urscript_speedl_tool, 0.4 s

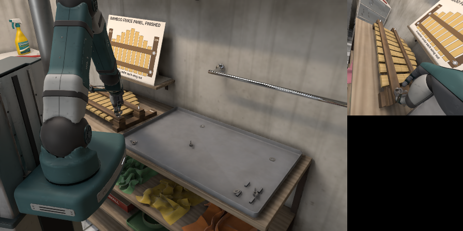R -251 552 1117, 0 100 0, 5 0 100, 13, tips 15 27 124, 15 67 126, 6 44 74. Base. Camera 650, 0 46 89, 100 0 0

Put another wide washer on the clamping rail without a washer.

speedl(in_tool([-0.001, -0.035, -0.079, 0.00, 0.00, 0.00]), a=5)
rq_move(220)
set_thumb([0.000, 0.000, 0.000])
set_index([0.000, 0.000, 0.000])
set_middle([0.000, 0.000, 0.000])
set_base([0.000, 0.000, 0.000])
